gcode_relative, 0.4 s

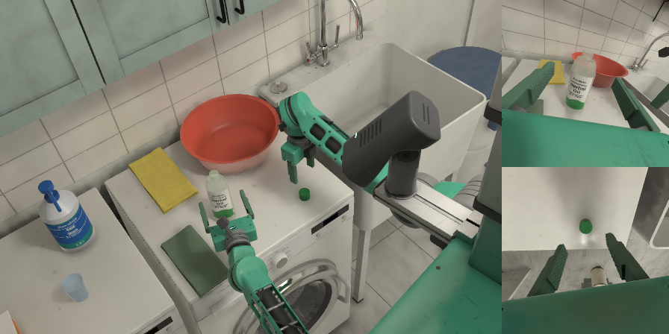R 663 -243 115, 0 0 -100, 7 -100 0, 68. L 719 11 174, 89 -46 0, -46 -89 -1, 104. Base. Camera -84 491 1285, 55 -41 -73, -69 -71 -12

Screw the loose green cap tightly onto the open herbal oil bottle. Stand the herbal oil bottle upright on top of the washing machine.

T1 G91 G1 X-0.2 Y0.0 Z-35.5
T2 G91 G1 X0.0 Y0.0 Z-34.6
